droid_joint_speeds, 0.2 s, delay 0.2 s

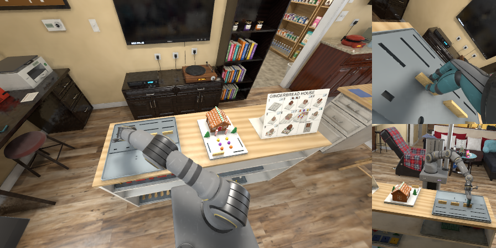R joints -52 61 -12 63 -34 34 73, 536 390 882, 4 0 -100, 100 1 4, 3, tips 12 28 105, 20 43 106, 5 45 105. Torso joints 586. Base. Camera 16 147 1555, 64 -11 -76, -17 -98 0

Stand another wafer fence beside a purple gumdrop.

[0.03, -0.12, 0.04, 0.00, 0.03, 0.09, -0.10, 1.00, 0.000, 0.000, 0.000, 0.000, 0.000, 0.000, 0.000, 0.000, 0.000, 0.000, 0.000, 0.000, 0.00]
